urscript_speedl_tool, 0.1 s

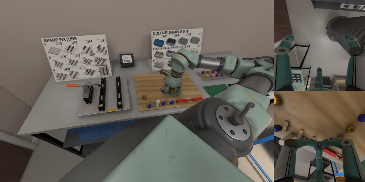R 202 493 412, 0 100 0, 98 0 20, 15, tips 0 -16 132, 13 7 132, -14 7 132. L -437 228 -94, 0 100 0, 73 0 68, 142, tips 0 82 147, 71 -41 147, -71 -41 147. Base. Head -43 49. Camera 552, 0 75 66, 100 0 0

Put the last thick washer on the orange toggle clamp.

speedl(in_tool([0.069, -0.183, -0.074, 0.00, 0.00, -0.14]), a=5) # right
rq_move(255) # right
set_thumb([0.000, 0.000, 0.000]) # right
set_index([0.000, 0.000, 0.000]) # right
set_middle([0.000, 0.000, 0.000]) # right
speedl(in_tool([0.000, 0.000, 0.000, 0.00, 0.00, 0.00]), a=5) # left
rq_move(0) # left
set_thumb([0.000, 0.000, 0.000]) # left
set_index([0.000, 0.000, 0.000]) # left
set_middle([0.000, 0.000, 0.000]) # left
set_base([0.000, 0.000, 0.00])
set_head([0.00, 0.00])
